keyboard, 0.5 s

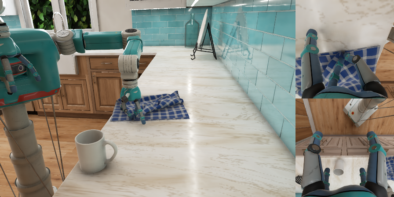R -402 168 601, 0 100 0, 81 0 58, 126, tips 0 -73 123, 72 0 123, 0 72 123, -72 0 123. L -77 381 804, 0 100 1, -81 0 -59, 0, tips 0 5 125, 83 0 118, 0 -8 127, -83 0 119. Camera 401, -1 36 93, 100 3 0

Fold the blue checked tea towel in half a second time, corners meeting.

L> a16 r21 w1 e10 index -3 0 2 ring 3 0 1
